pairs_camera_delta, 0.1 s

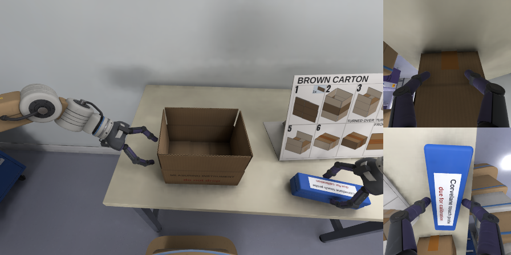R 422 185 515, -25 58 78, -23 74 -63, 63, tips 0 -42 146, 0 38 147. L -130 73 563, 71 45 54, -1 -77 64, 70, tips 0 44 146, 0 -43 147. Base. Head 0 50. Camera 566, 0 -64 -77

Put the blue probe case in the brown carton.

R: position x=+1 y=+7 z=+7 rotation rx=+0.2 ry=+0.1 rz=+0.1 grip=+15 thumb thumb_x=+0 thumb_y=-6 thumb_z=+0 index index_x=+0 index_y=+9 index_z=+0 | L: position x=+0 y=+0 z=+0 rotation rx=+0.0 ry=+0.1 rz=-0.1 grip=-1 index index_x=+0 index_y=-1 index_z=+0 | base forward=+0 left=+0 turn_left=+0.0
